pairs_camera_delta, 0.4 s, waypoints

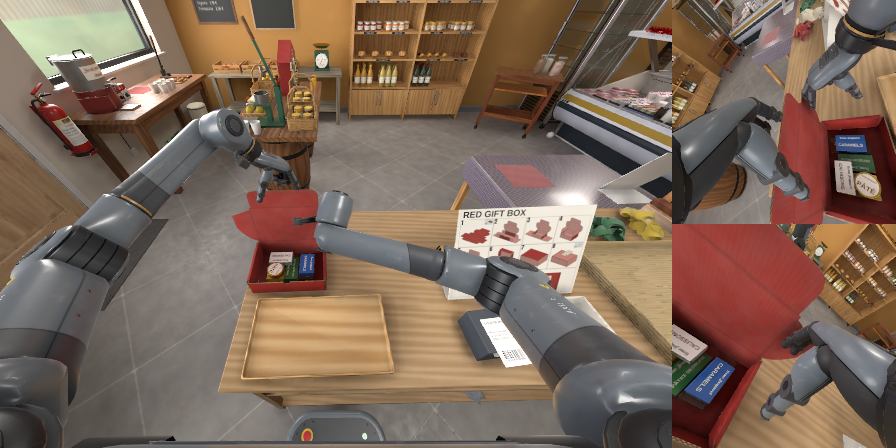R -22 26 706, 0 69 72, -3 -72 69, 92, tips 16 -8 123, 28 100 125, 6 100 125, -13 40 67. L -167 -92 661, -9 74 67, -82 32 -47, 71, tips 17 13 122, 29 -105 124, 6 -44 75, -13 -40 66. Base. Head 0 46. Camera 1524, 0 -70 -72

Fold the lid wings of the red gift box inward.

R: position x=+0 y=+0 z=+0 rotation rx=+0.0 ry=+0.1 rz=+0.0 grip=+1 thumb thumb_x=+0 thumb_y=-1 thumb_z=+0 index index_x=+0 index_y=+0 index_z=+0 middle middle_x=+0 middle_y=+1 middle_z=+0 ring ring_x=+0 ring_y=+0 ring_z=-1 | L: position x=+0 y=+24 z=-12 rotation rx=+2.5 ry=+2.9 rz=-3.0 grip=-1 thumb thumb_x=+0 thumb_y=+0 thumb_z=+0 index index_x=+1 index_y=+0 index_z=+0 middle middle_x=+0 middle_y=+0 middle_z=+0 ring ring_x=+0 ring_y=+0 ring_z=+0 | base forward=+0 left=+0 turn_left=+0.0 | head pan=+0.1 tilt=+0.0
